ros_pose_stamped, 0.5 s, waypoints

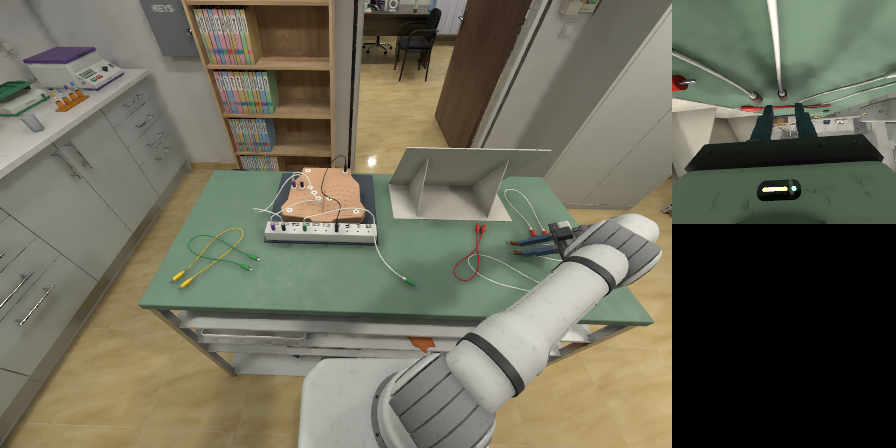R 491 -440 35, 15 80 -58, -98 19 0, 30. Base. Head 0 48. Camera 2 150 690, 67 0 -74, 0 -100 0
pose: {position: {x: 0.4911, y: -0.4404, z: 0.0345}, orientation: {x: -0.565, y: 0.684, z: 0.293, w: 0.355}}
gripper: {position: 0.0305}
base: {forward: 0.0000, left: 0.0000, turn_left: 0.000}
head: {pan: -0.001, tilt: 0.838}

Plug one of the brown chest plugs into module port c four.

pose: {position: {x: 0.4906, y: -0.4409, z: 0.0159}, orientation: {x: -0.567, y: 0.683, z: 0.294, w: 0.355}}
base: {forward: 0.0002, left: 0.0000, turn_left: 0.000}
